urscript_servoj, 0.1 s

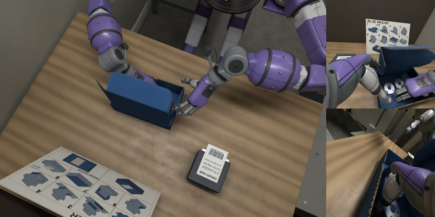R joints 76 54 -53 103 96 -69 -54, 461 -161 815, 1 3 -100, 3 100 3, 96, tips 15 -11 122, 24 105 125, 7 106 125, -10 40 66. L joints 114 44 -85 127 51 -62 111, 487 -13 967, -2 -62 -79, -99 -10 10, 90, tips 15 6 125, 21 -99 126, 4 -99 125, -12 -99 122. Torso joints 369. Base. Camera 784 54 1792, -27 -12 -96, -38 92 -1
servoj([1.3232, 0.9499, -0.9236, 1.7910, 1.6740, -1.1959, -0.9504]) # right
rq_move(0) # right
set_thumb([0.015, -0.011, 0.122]) # right
set_index([0.024, 0.105, 0.125]) # right
set_middle([0.007, 0.106, 0.125]) # right
set_ring([-0.010, 0.040, 0.066]) # right
servoj([1.9957, 0.7723, -1.4809, 2.2165, 0.8865, -1.0865, 1.9390]) # left
rq_move(17) # left
set_thumb([0.015, 0.006, 0.125]) # left
set_index([0.021, -0.099, 0.126]) # left
set_middle([0.004, -0.099, 0.125]) # left
set_ring([-0.012, -0.099, 0.122]) # left
set_torso([0.369])
set_base([0.000, 0.000, 0.0000])

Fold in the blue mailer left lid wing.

servoj([1.3167, 0.9445, -0.9344, 1.7787, 1.6634, -1.1979, -0.9554]) # right
rq_move(26) # right
set_thumb([0.016, -0.008, 0.123]) # right
set_index([0.024, 0.106, 0.125]) # right
set_middle([0.006, 0.099, 0.127]) # right
servoj([2.0185, 0.7850, -1.4892, 2.1936, 0.9228, -1.0807, 1.8956]) # left
set_index([0.022, -0.100, 0.125]) # left
set_middle([0.004, -0.098, 0.125]) # left
set_ring([-0.013, -0.099, 0.122]) # left
set_base([0.000, 0.000, 0.0001])
